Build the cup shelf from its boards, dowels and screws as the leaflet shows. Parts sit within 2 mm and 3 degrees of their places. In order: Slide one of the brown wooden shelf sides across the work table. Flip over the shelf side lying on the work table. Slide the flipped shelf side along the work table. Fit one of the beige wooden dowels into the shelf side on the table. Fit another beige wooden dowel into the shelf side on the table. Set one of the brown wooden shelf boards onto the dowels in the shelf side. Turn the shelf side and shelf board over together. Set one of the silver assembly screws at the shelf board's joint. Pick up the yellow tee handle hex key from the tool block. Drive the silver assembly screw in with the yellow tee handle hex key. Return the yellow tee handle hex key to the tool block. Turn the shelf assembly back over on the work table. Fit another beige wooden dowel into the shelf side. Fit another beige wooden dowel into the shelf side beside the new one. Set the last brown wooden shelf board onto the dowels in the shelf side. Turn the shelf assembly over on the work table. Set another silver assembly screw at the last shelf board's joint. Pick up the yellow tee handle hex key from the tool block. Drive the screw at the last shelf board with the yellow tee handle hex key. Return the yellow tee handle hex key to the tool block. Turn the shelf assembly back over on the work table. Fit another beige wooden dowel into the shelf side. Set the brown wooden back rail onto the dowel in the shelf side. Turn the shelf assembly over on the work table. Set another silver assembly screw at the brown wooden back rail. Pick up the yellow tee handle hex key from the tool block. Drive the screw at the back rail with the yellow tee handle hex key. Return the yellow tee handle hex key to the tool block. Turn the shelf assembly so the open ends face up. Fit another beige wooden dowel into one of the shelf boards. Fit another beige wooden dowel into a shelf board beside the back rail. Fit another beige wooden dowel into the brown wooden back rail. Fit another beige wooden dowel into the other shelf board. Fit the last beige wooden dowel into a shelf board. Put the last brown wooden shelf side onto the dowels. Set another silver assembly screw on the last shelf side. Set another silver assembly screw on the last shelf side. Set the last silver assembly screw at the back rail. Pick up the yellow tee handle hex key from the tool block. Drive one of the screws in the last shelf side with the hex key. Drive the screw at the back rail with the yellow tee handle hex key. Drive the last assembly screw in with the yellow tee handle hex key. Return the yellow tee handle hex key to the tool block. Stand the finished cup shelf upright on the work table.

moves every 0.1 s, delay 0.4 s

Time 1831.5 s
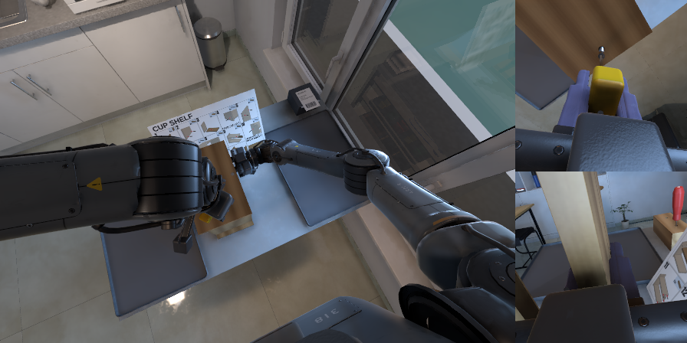C571 R462688319407499463463500593020e567629299 L477634278500600500589500455026e414532254

L500501499500501500500
L500502500
L500503500
L500503500
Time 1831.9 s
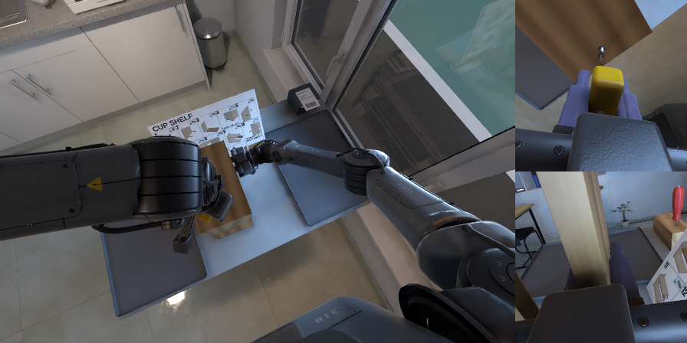C571 R462688319407499463463500593020e567629299 L477634278500600500589500455026e414532254

L500503500
L501503500
hold
hold
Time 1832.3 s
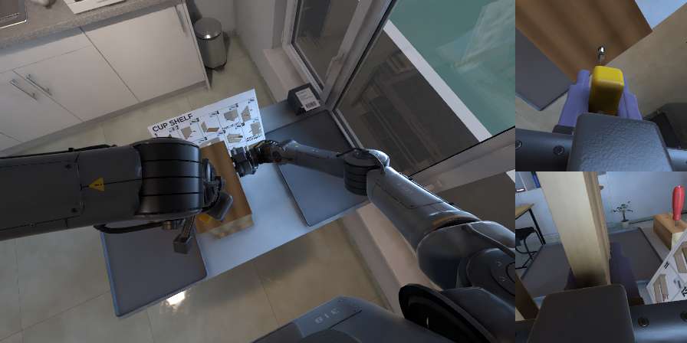C571 R462688319407499463463500593020e567629299 L477635278500600500589500454026e414532254

L500504500
L501505500500503500500
L501505500500521500500
L500505500500540499500e503496499
L500505500500548499500
